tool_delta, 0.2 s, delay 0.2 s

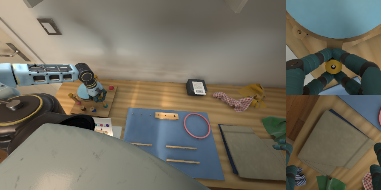R 542 435 6, 0 100 0, -52 0 85, 112, tips 19 -66 131, 19 66 131, -19 66 131, -19 -66 131. L -265 577 348, 0 100 0, 55 0 83, 0, tips 19 4 131, 19 -8 131, -19 -5 131, -19 7 131. Base. Head 29 57. Camera 718, 0 84 54, 100 0 0

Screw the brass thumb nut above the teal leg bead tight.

R500500500i500500500r500500500 L500500500500500500518t499512500i500491500m500488500r500509500 E500499
